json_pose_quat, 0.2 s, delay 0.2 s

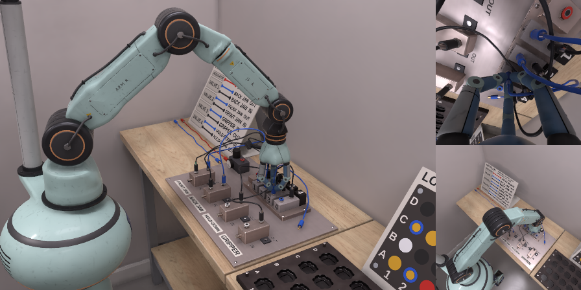R 504 -212 74, 0 0 -100, 98 -18 0, 6, tips 0 -10 145, 9 6 146, -10 6 146. Camera -279 -1015 755, 53 73 -44, 81 -59 -2
{"arm": {"position": [0.504, -0.212, 0.074], "rotation": [0.001, 0.770, 0.638, -0.002], "gripper": 0.006, "thumb": [0.000, -0.010, 0.145], "index": [0.009, 0.006, 0.146], "middle": [-0.010, 0.006, 0.146]}}

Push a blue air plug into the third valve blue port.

{"arm": {"position": [0.503, -0.211, 0.078], "rotation": [0.000, 0.770, 0.638, -0.002], "gripper": 0.003, "thumb": [0.000, -0.003, 0.139], "index": [-0.005, -0.003, 0.135], "middle": [0.005, -0.003, 0.135]}}
